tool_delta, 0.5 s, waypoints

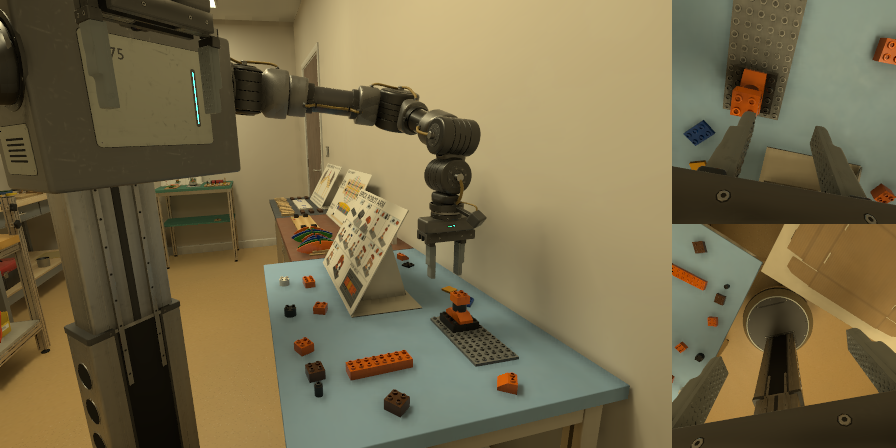R -183 -48 411, 0 100 0, -54 0 -84, 110. L 229 289 743, 1 100 0, -98 1 -21, 52. Camera 439, -1 23 97, 100 3 0

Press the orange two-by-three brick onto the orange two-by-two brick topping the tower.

R500501500500500500500 L483629489499500499500
